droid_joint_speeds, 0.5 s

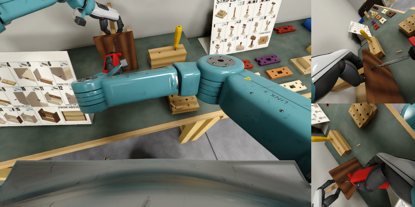R joints 73 -14 -93 89 17 -100 -105, 470 143 1005, 97 25 -6, 1 -27 -96, 35, tips 10 19 124, 15 69 124, 3 70 125. L joints 96 30 -99 57 115 -48 -41, 648 172 990, 8 3 -100, -53 85 -2, 10, tips 4 -33 122, 22 -55 124, 3 -61 125. Torso joints 327. Base. Head 0 62. Camera 120 -1 1364, 47 0 -88, 0 -100 0

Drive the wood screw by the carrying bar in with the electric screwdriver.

[-0.05, -0.02, -0.04, -0.04, -0.12, -0.10, -0.25, 0.79, 0.000, 0.000, 0.000, 0.000, 0.000, 0.000, 0.000, 0.000, 0.000, 0.00, 0.00, 0.00, 0.00, 0.00, 0.00, 0.00, 1.00, 0.000, 0.000, 0.000, 0.000, 0.000, 0.000, 0.000, 0.000, 0.000, 0.001, 0.000, 0.000, 0.000, 0.00, 0.00]
